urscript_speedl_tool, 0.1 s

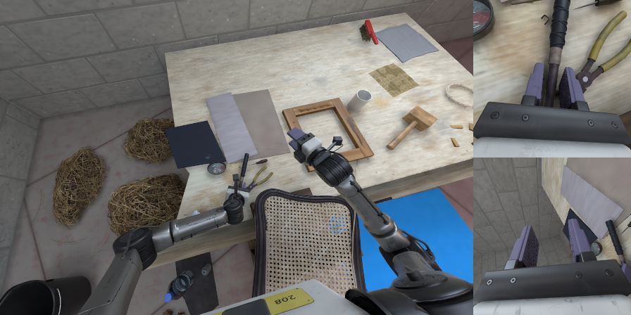R 205 535 300, -43 36 83, 33 92 -23, 45. L 16 791 185, 16 69 71, 98 0 -21, 26. Base. Camera 816, 0 92 39, 100 0 0

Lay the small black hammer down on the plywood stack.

speedl(in_tool([0.000, 0.000, 0.000, 0.00, 0.00, 0.00]), a=5) # right
rq_move(133) # right
speedl(in_tool([0.069, 0.009, -0.079, 0.00, 0.00, 0.00]), a=5) # left
rq_move(186) # left
set_base([0.000, 0.000, 0.00])
